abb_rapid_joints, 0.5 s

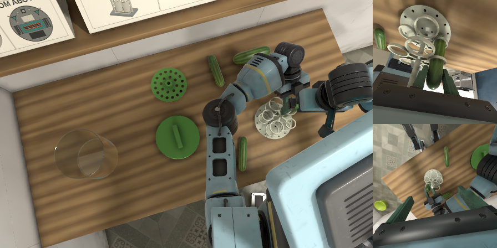R joints 122 6 -69 98 106 -109 97, 365 29 371, 0 0 -100, 0 100 0, 110. L joints 89 4 -75 59 109 -101 -101, 440 -33 118, -65 -28 -71, 39 -92 0, 35. Torso joints 455. Base. Camera 184 353 1118, 19 0 -98, 0 -100 0
T_ROB_R: MoveAbsJ [122.3,6.1,-69.5,98.5,105.6,-109.3,97.2], vmax, fine, tool0;
T_ROB_R: g_MoveTo 110.0;
T_ROB_L: MoveAbsJ [89.4,4.3,-74.9,58.5,108.8,-100.6,-101.3], vmax, fine, tool0;
T_ROB_L: g_MoveTo 35.0;
Set_torso [455.1];
Set_base [0.0,0.0,0.0];

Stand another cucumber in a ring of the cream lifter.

T_ROB_L: MoveAbsJ [89.4,4.2,-74.9,58.4,108.7,-100.6,-101.4], vmax, fine, tool0;
T_ROB_L: g_MoveTo 46.0;
Set_base [-0.1,0.0,0.0];
